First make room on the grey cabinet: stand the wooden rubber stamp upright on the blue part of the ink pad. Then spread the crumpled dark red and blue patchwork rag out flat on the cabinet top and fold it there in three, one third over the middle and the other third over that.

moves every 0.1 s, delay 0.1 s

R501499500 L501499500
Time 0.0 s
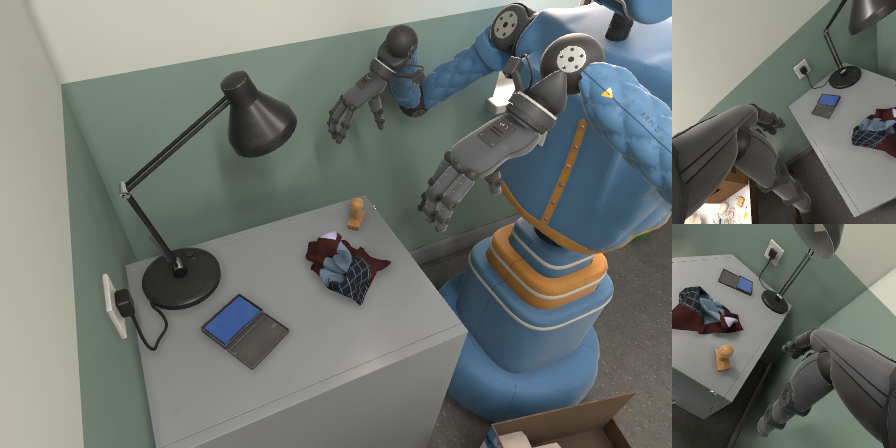C544 R516654497500600500409500459096t517487622i529606624m506607625r482607621e558664553 L548610383500600500591500541096t517513622i529394623m506393625r482393621e625592345

R502503496498497503500t500506502i499494501m500494500r501494500e505502506
R503509489495492506500t500511502i499489501m500488500r501488500e513504517
R504513484493490508500t500512501i499489501m500488500r501488500e520507519
R504514483493489509500t500512500i499488500m500488500r501489500
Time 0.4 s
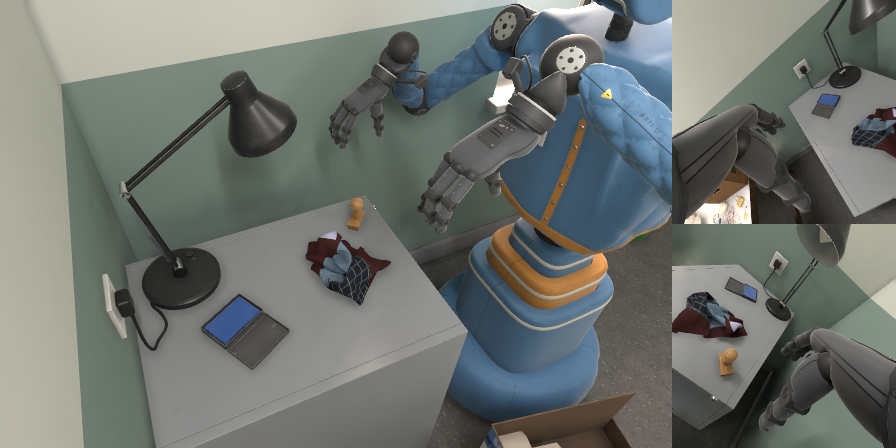C544 R516656494496600497412495454092t517492623i528600625m506601625r483601621e560665557 L548610383500600500591500541096t517513622i529394623m506393625r482393621e625592345

R504514484493489509500t500510500i499489500m500488500r501489500
R504514484492489509500t500503500i500498500m500498500r501494500
R503515484492489510500t500518500i499490500m500494500r500495500
R503515484492489510500t500501500i500499500m500499500
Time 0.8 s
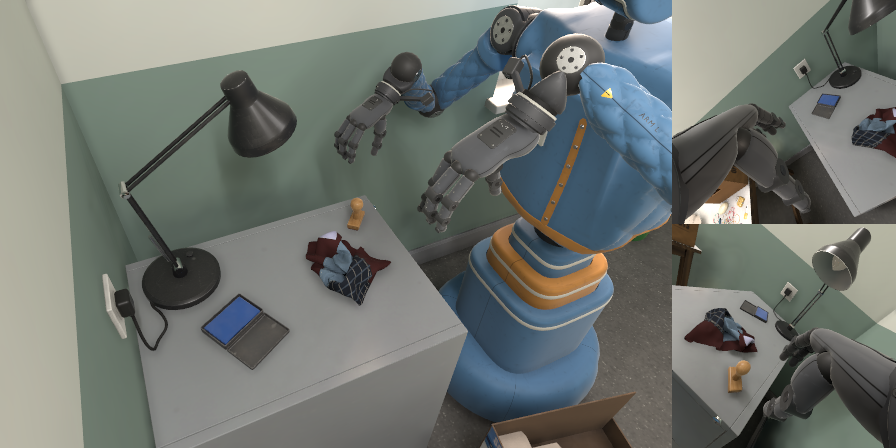C544 R517664485483597482424476440067t517505624i527588625m506589625r484587621e571670562 L548610383500600500591500541096t517513622i529394623m506393625r482393621e625592345

R504515483492489509500t500514499i499492499m500494499
R504514483493489509500t500495500i500502500m500499500
R503514484493489509500
R503514484492489509500
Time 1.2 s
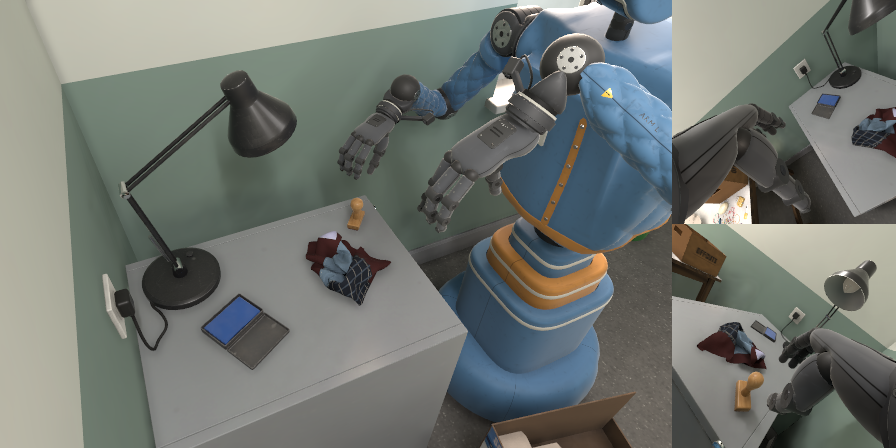C544 R518671477474591468440459432054t517513624i527583625m506585624r484585621e582674565 L548610383500600500591500541096t517513622i529394623m506393625r482393621e625592345

R503511489494492507500
R502504496
hold
R500498500
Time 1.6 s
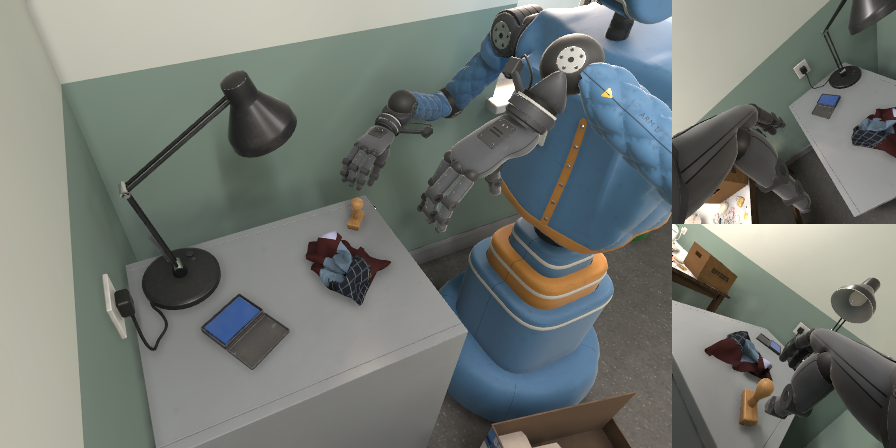C544 R519675473471587460450450429060t517508624i527585625m506585625r484585621e586674568 L548610383500600500591500541096t517513622i529394623m506393625r482393621e625592345

Rt500498500m500499500
R498508496t500503500i500496500m500495500r500495500
R494522490
R492527487t500503500i500496500m500495500r500495500
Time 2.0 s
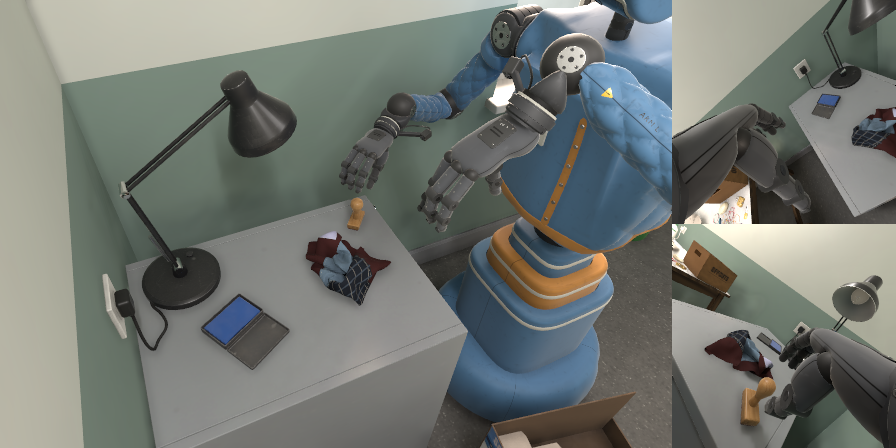C544 R518676472471587460450450430060t517508624i527584625m506584625r484584621e586675567 L548610383500600500591500541096t517513622i529394623m506393625r482393621e625592345

R493523488t500503500i500497500
R495514493
Rt500503500
Ri500498500m500499500
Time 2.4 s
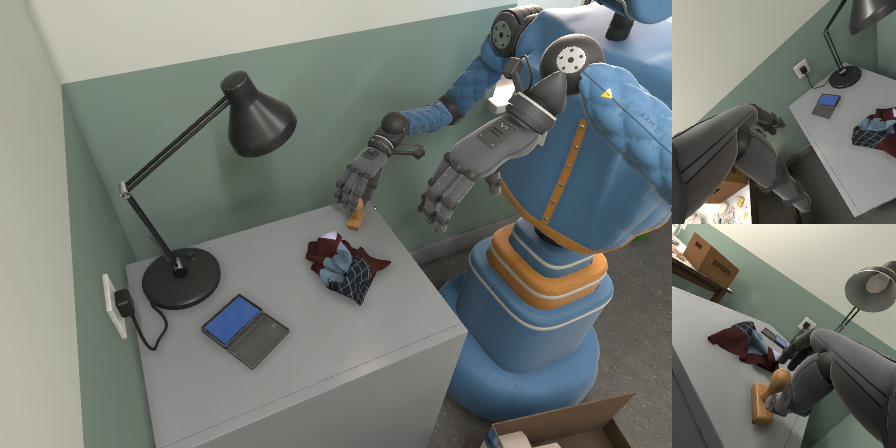C544 R514687467471587460450450429051t517512624i527579625m506579625r484580621e586677562 L548610383500600500591500541096t517513622i529394623m506393625r482393621e625592345

Rt500509499i500494499m500497499
Rt500501500i500499500m500499500
R501499500i500502500m500501500
Rt500497500
R502498500
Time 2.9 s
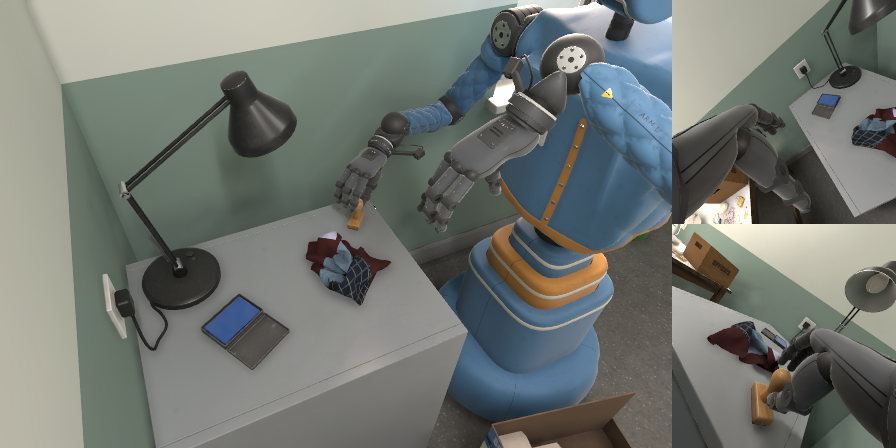C544 R515687467471587460450450430046t517515624i526578625m506578624r484580621e586677562 L548610383500600500591500541096t517513622i529394623m506393625r482393621e625592345

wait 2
Rt500501500i500499500r500499500
Rt500506500i500495500m500495500r500495500
hold
Ri500495500m500495500r500495500
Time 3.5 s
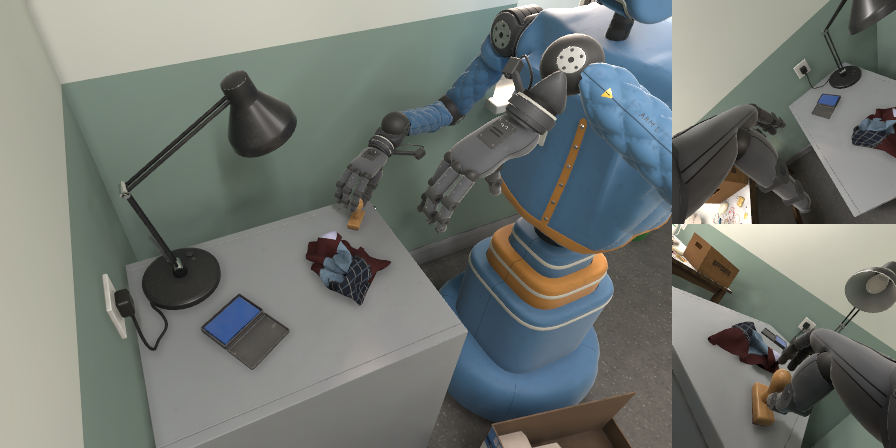C544 R515686467471587460450450430047t517515624i526579625m506579624r485579621e587677562 L548610383500600500591500541096t517513622i529394623m506393625r482393621e625592345

Rt500504500i499495500m500495500r500495500
Rt500502500i500498500m500499500r500495500
Rt500508498i500495499m500498499
Rt500501500i500499500m500499500
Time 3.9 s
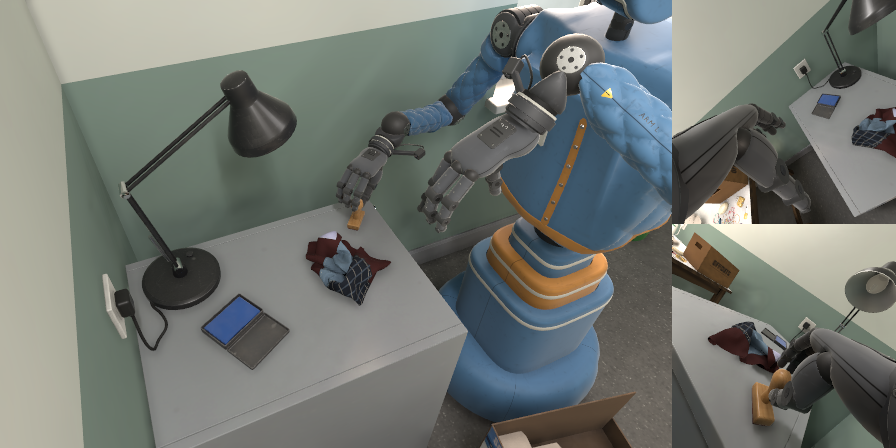C544 R515686467471587460450450430034t517522624i526572625m506572625r485572621e587677562 L548610383500600500591500541096t517513622i529394623m506393625r482393621e625592345

Rt500507498i500495499m500497499r500497500
Rt500500501i500499501m500499501r500497500
Rt500503500i500496500m500496500r500494500
Rt500497501i500501501r500495500
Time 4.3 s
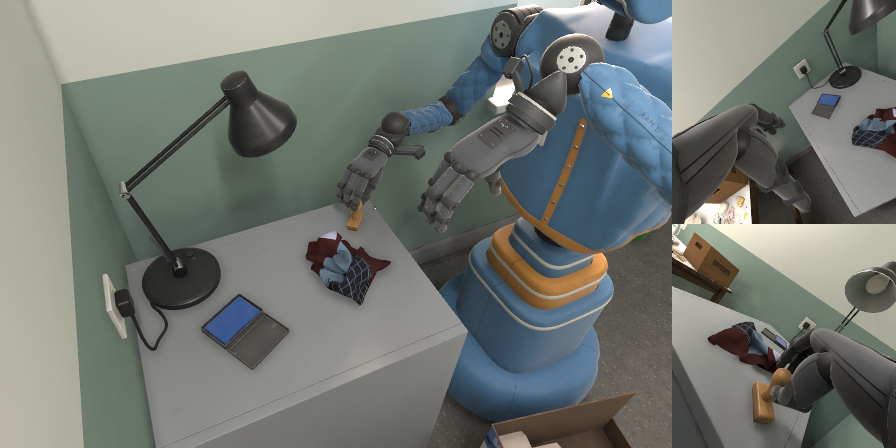C544 R515686467471587460450450430027t517526623i526569624m506570624r485569621e587677562 L548610383500600500591500541096t517513622i529394623m506393625r482393621e625592345

Ri500501500m500495500
Rt500504499i500496499m500499500r500498500
Rt501513497i499492498m500498499
Rt501512497
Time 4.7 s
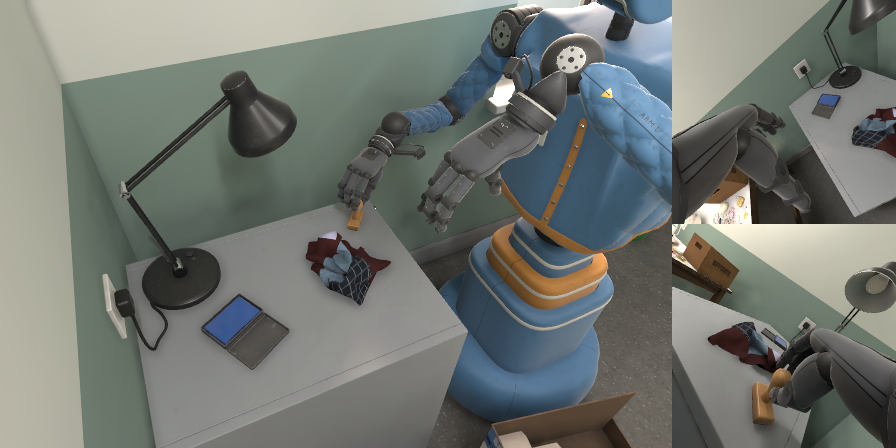C544 R515686467471587460450450430028t517524624i526569625m506567625r486564621e587677562 L548610383500600500591500541096t517513622i529394623m506393625r482393621e625592345

Rt501509498i500495499
Rt501510498i500494499m500497499
Rt501512497i499492498
Rm500496499
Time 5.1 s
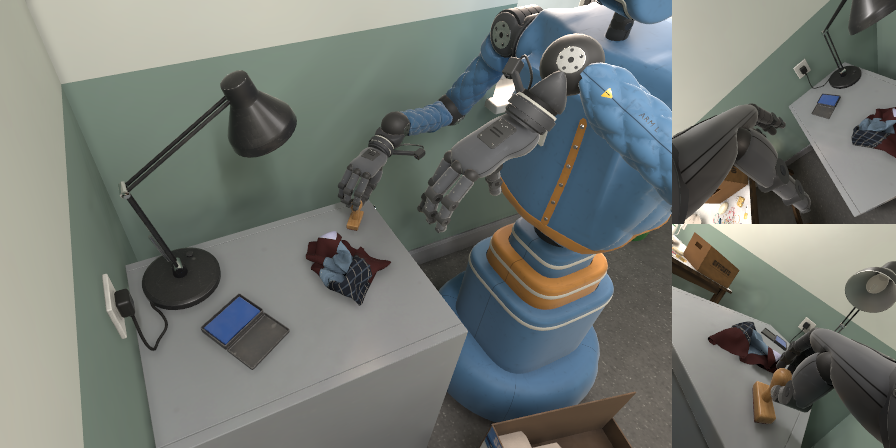C544 R515686467471587460450450430024t517527623i525567625m506568624r486563621e587677562 L548610383500600500591500541096t517513622i529394623m506393625r482393621e625592345

Rt502513497m500495499r500499500
hold
R500487500
R499470500
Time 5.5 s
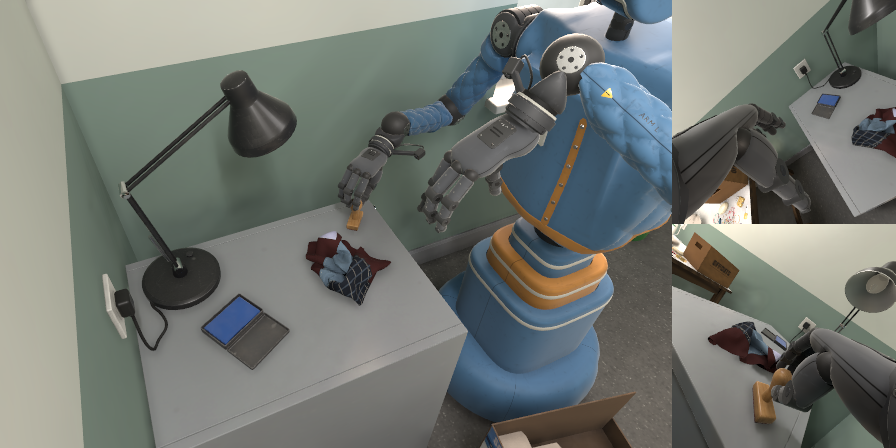C544 R515686467471587460450450430024t516527623i525566625m506568624r486562621e587677562 L548610383500600500591500541096t517513622i529394623m506393625r482393621e625592345

R498461499
R497460497
R492467490
R484477480t502514497i499491498
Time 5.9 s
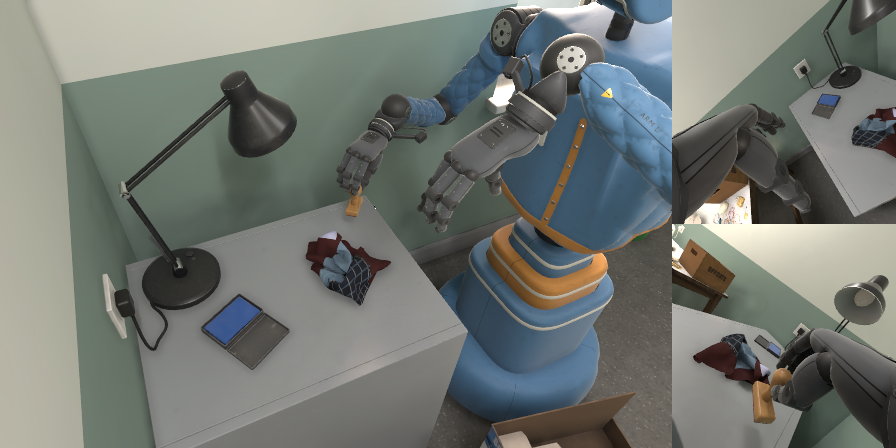C544 R514672466471587460450450430024t516527623i525566625m506568624r486562621e579675560 L548610383500600500591500541096t517513622i529394623m506393625r482393621e625592345

R476488471m500495498e473499463
R472494465t502515496i499490497r500499500
R471496462t503517495i499489497m500494498
R470497462t503519495i499488497m500494498
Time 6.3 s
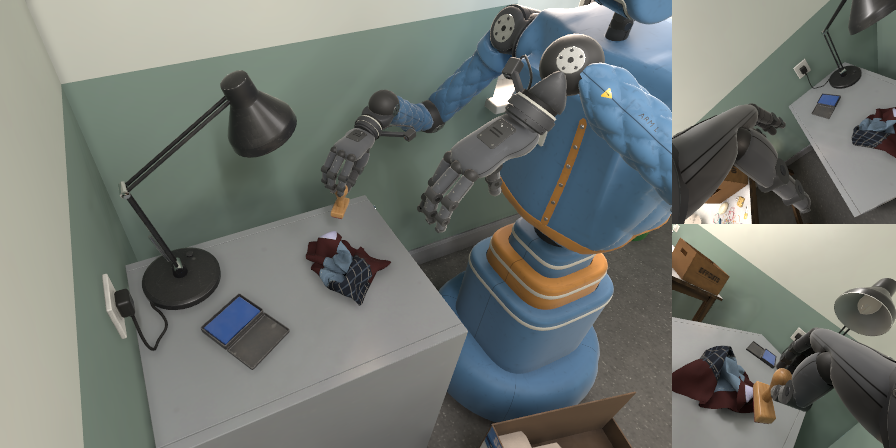C544 R504666454471587460449450429023t516527623i525566625m506567624r486562621e568674546 L548610383500600500591500541096t517513622i529394623m506393625r482393621e625592345

R471499462499503501500i499489497
R471501462499508501500
R471504462500512500500e490491455
R472506462500515500500e486484461
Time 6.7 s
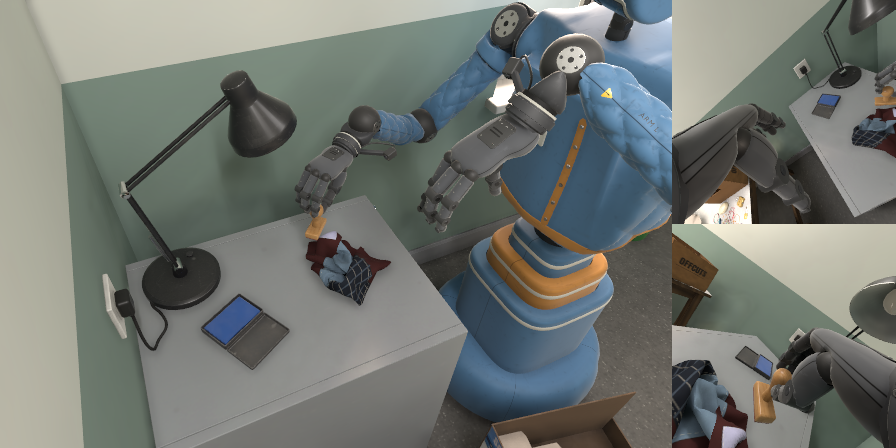C544 R490666437469587461446450432023t517527623i525566625m506567624r486561621e560671527 L548610383500600500591500541096t517513622i529394623m506393625r482393621e625592345

R472507462500516501500e484479464
R472507462500516501500e484474461
R479504472499512501500e489479470
R492500489
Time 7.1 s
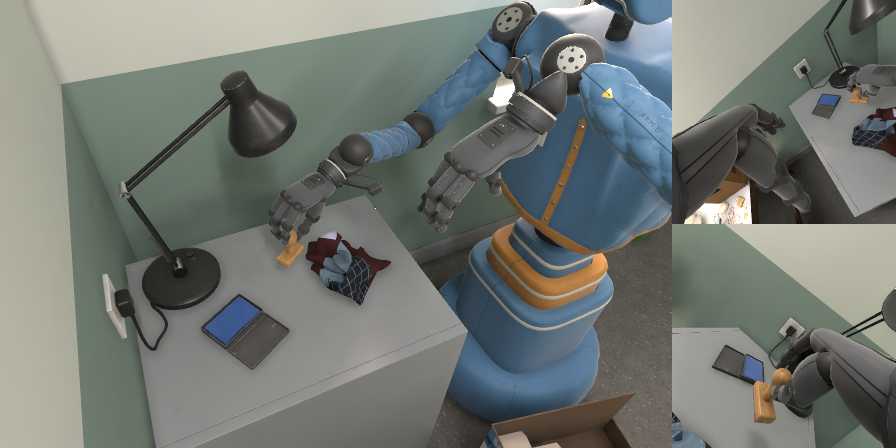C544 R477670420462587470431451446023t517527623i525566625m506567624r486561621e553662510 L548610383500600500591500541096t517513622i529394623m506393625r482393621e625592345

R500500500
hold
hold
hold
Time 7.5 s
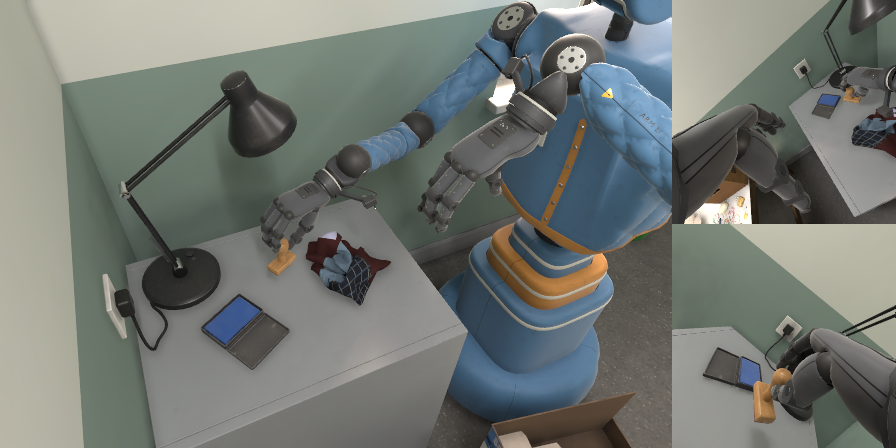C544 R475670417459587471430450450023t517527623i525566625m506567624r486561621e553660507 L548610383500600500591500541096t517513622i529394623m506393625r482393621e625592345

hold
R500499502
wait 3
R501497501
L501501501e495508501
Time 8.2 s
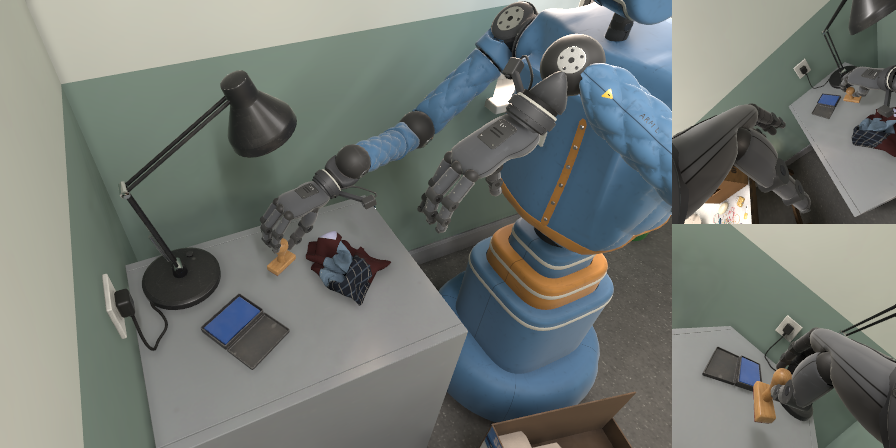C544 R475670417459587471430450450023t517527623i525566625m506567624r486561621e552660507 L548610383500600500591500541096t517513622i529394623m506393625r482393621e625592345

L501504501e494513500
R501498501 L500507501e493515500
Re495506498 L500507501e493516500
Re494507498 L501509501e493517500
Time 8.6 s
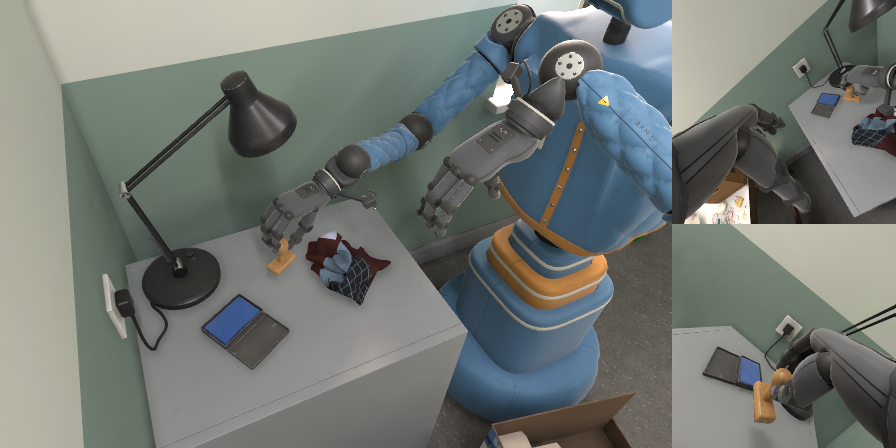C544 R475670417460587471429450450023t517527623i525566625m506567624r486561621e552661507 L548612383500600500591500541096t517513622i529394623m506393625r482393621e623596345

Re493510498 L501511501e492519499
Re493512497 L501513501e491522499
Re492513497 L500514501e491523499
R501496501e490514497 L501515501e490524498
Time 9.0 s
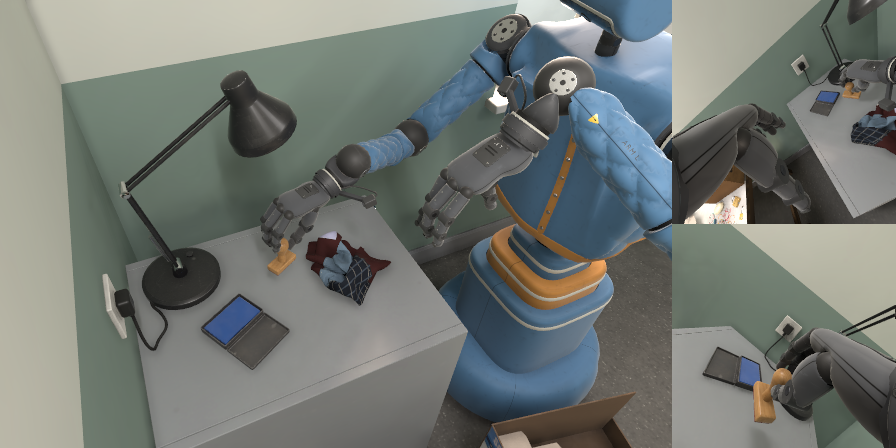C544 R475670417459587471430450450023t517527623i525566625m506567624r486561621e549666507 L548618383500600500591500541096t517513622i529394623m506393625r482393621e621605344

Re490515496 L501517501e490526498
Re490515495 L500518501e490526498
Re489515495 L500519502e490526498
Re488515495 L501520501e489527498
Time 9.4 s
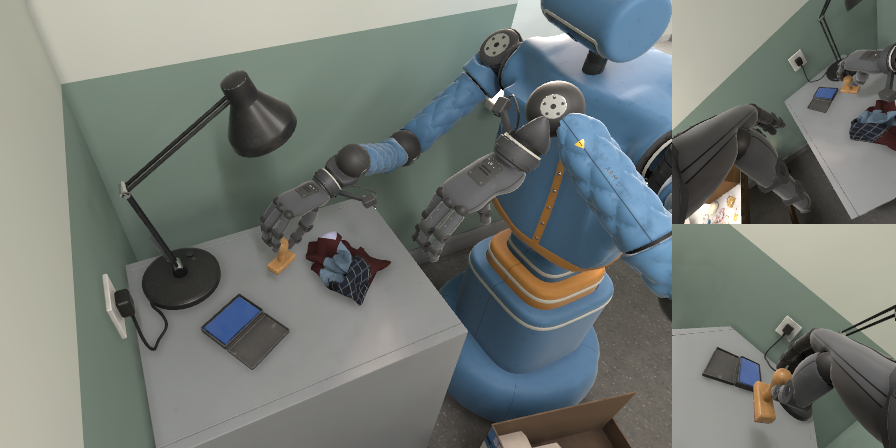C544 R475670417459587471430450450023t517527623i525566625m506567624r486561621e545673506 L548626383500600500591500541096t517513622i529394623m506393625r482393621e617616343

Re488515494 L501520501500500499500e489528498
Re489515493 L501520501e489528498
Re489514493 L501520501e490527497
Re488514493 L501520501e491527497
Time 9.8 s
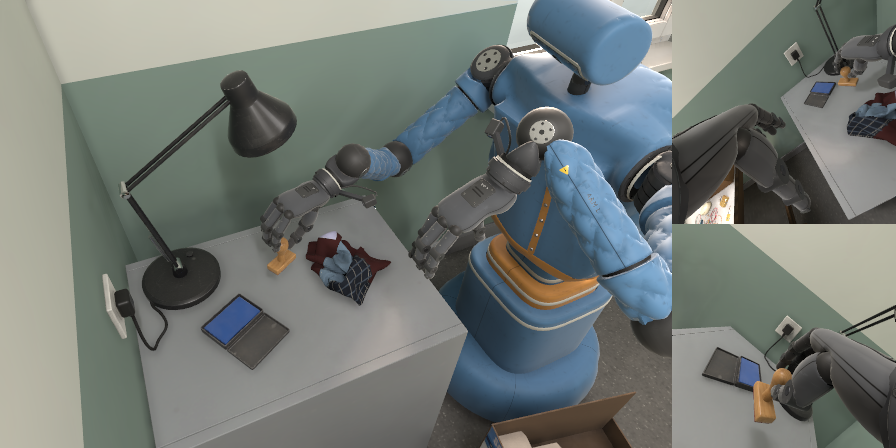C544 R475670417459587471430450450023t517527623i525566625m506567624r486561621e540681504 L547635383501600500591499541096t517513622i529394623m506393625r482393621e613628341

Re488514493 L501520501e490527497
Re488514492 L501519501e490525497
Re488513492 L501517501e491523496
Re488513492 L501516502e493520496
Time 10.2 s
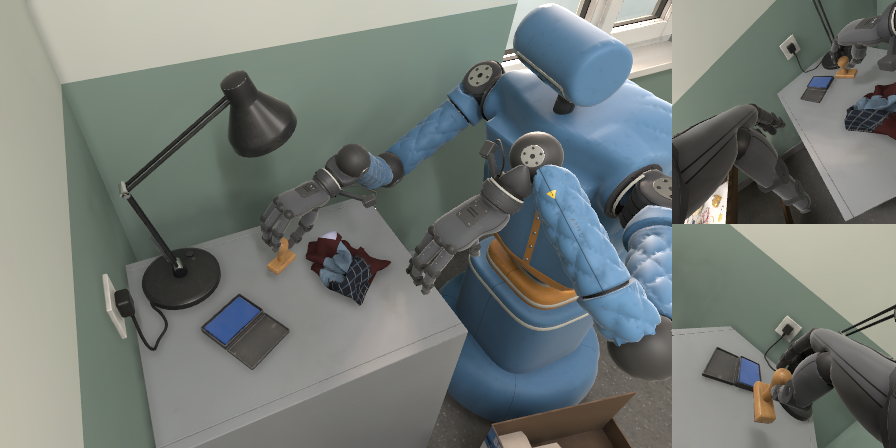C544 R475670417459587471430450450023t517527623i525566625m506567624r486561621e535687501 L548645383501600500591499541096t517513622i529394623m506393625r482393621e609639340

R501498501e488512492 L501516501e494517495
R501499501e488512492 L502515501e495516495
Re488512492 L502514501e494515495
Re488511492 L501511501e494514496
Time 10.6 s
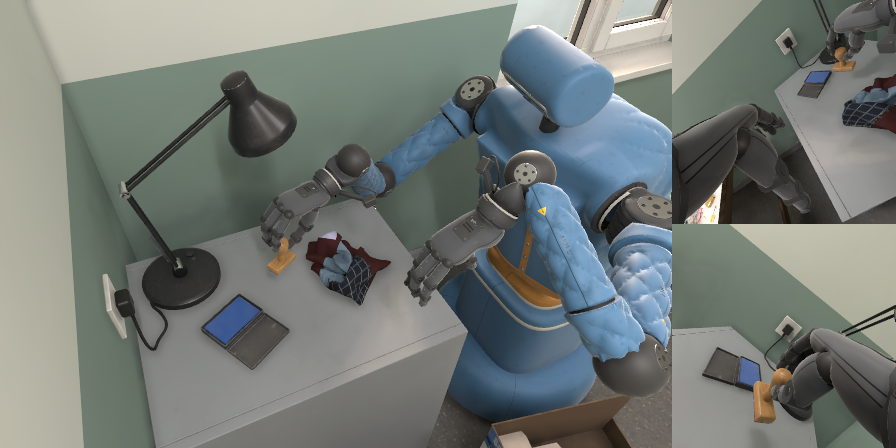C544 R475670417459587471430450450023t517527623i525566625m506567624r486561621e530693498 L548653383501600500591499541096t517513622i529394623m506393625r482393621e606646338

L496507499e498508501
R499503500 L493516498e497515500
R499502500
hold
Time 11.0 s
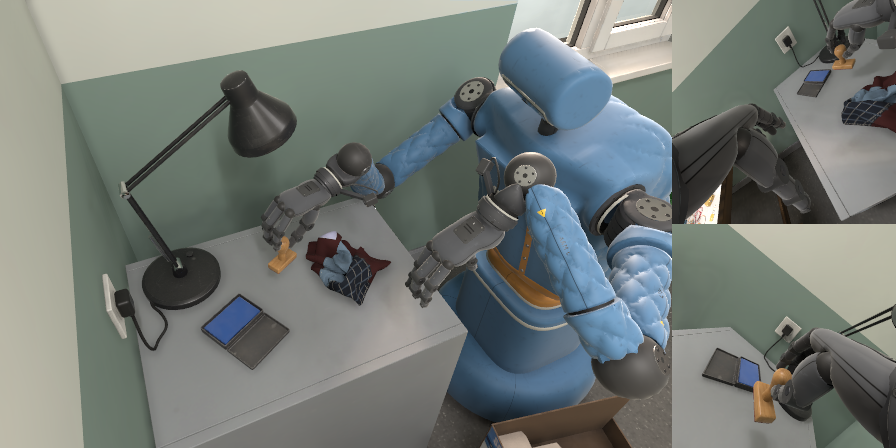C544 R475669417459586471430450450023t517527623i525566625m506567624r486561621e530693498 L548653383501600500591499541096t517513622i529394623m506393625r482393621e606646338

R499502500
R494500495e496494500
R485496485e488480498
R500499501500500500500
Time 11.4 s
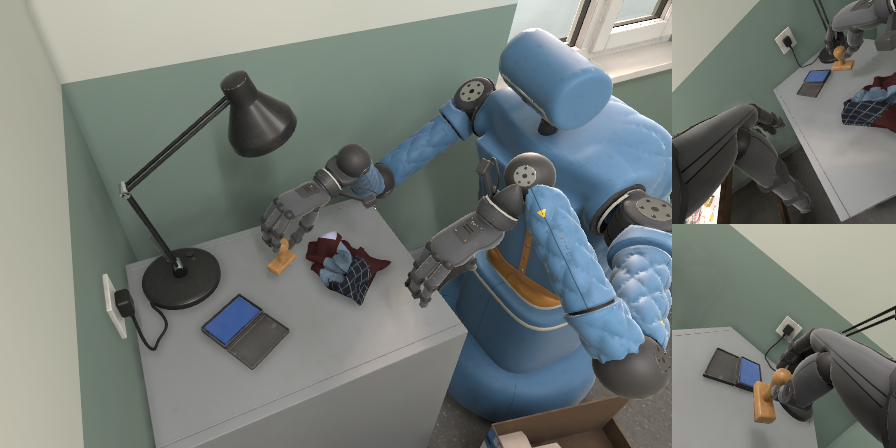C544 R475670416460587471429450449023t517527623i525566625m506567624r486561621e530693497 L548654383501600500591499541096t517513622i529394623m506393625r482393621e606646338

hold
hold
hold
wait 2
R500500501 L501497501
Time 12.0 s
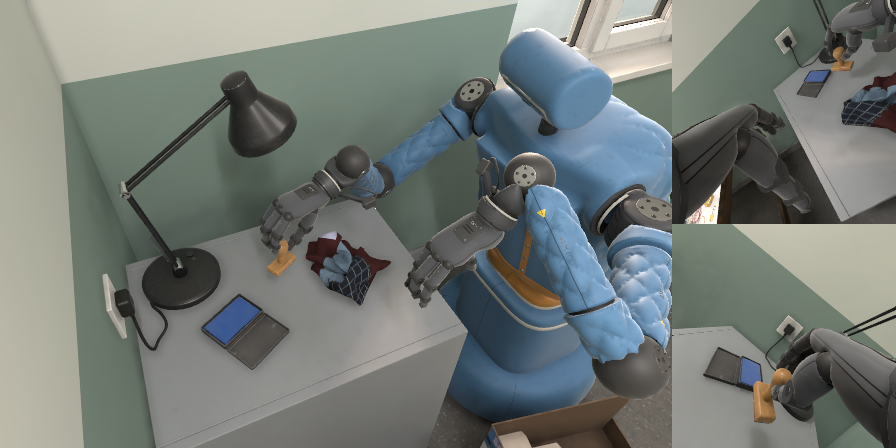C544 R475670416460587471429451449023t517527623i525566625m506567624r486561621e530693497 L548654383501600500591499541096t517513622i529394623m506393625r482393621e606646338

R500501501e504497503 L501492501e500497502
R500501501e508493505 L501486501e502493504
Re510489505 L503482502e503489505
R502498501e510490505 L502484502e504490505
